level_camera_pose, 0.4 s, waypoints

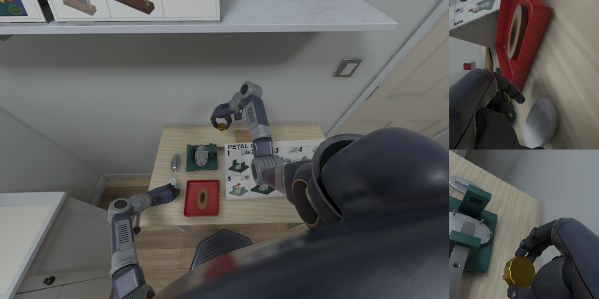R -14 596 530, 0 100 0, -97 0 24, 33, tips 14 22 124, 24 70 125, 6 71 125, -11 43 56, -22 41 51. L -265 757 254, -4 77 64, -100 0 -7, 42, tips 15 -8 125, 15 -86 125, 7 -43 74, -10 -40 66, -22 -39 60. Base. Head -27 57. Camera 788, 0 84 55, 100 0 0
R497649382500600500403500524033t500500500i500500500m500500500r500500500l500500500 L434689314496577564400500493042t500500500i500500500m500500500r500500500l500500500 B500500500 E500500

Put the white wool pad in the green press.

R497649382500600500403500524019t504531490i498485495m500485495l501499501 L434693313496576564400500494042i500501500m500499499 E501498
